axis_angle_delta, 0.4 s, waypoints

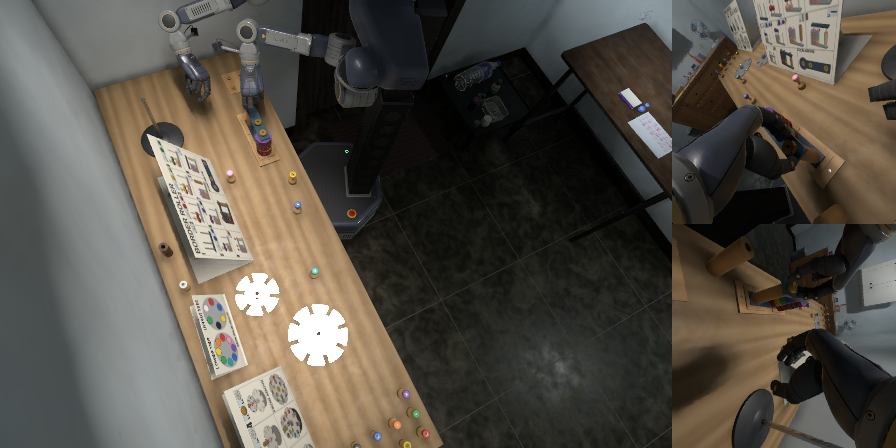R 584 -8 134, 25 44 -86, -86 50 0, 32, tips 15 23 124, 24 70 125, 6 71 126, -10 40 66, -22 39 60. L 399 22 144, 0 0 -100, 2 -100 0, 31, tips 15 -24 125, 24 -70 125, 6 -71 125, -10 -40 65, -22 -39 59. Base. Camera 304 948 1393, -14 -34 -93, -99 6 13

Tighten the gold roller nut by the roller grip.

right position: 0.0 0.0 0.0; gripper: 3.2; thumb: 0.0 0.0 0.0; middle: 0.0 0.0 0.0; little: 0.0 0.0 0.0
left position: 0.1 0.0 -0.5; rotation: 0.00 -0.01 1.00 18.3; gripper: 3.2; thumb: 0.0 0.0 0.0; index: 0.0 0.0 0.1; ring: 0.0 0.0 0.0; little: 0.0 0.0 -0.1
base: 0.0 0.0 0.0
